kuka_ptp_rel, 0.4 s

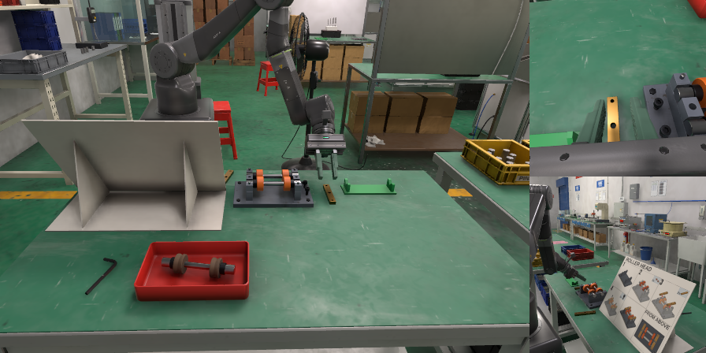R joints -58 67 88 -94 45 -32, 515 445 69, 78 -9 -62, -11 -99 0, 30. Torso joints 532. Base. Camera 1335 141 504, -88 13 -46, 14 99 2

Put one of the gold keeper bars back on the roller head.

PTP_REL {A1 -0.45, A2 2.97, A3 -2.25, A4 -0.30, A5 0.24, A6 1.01}
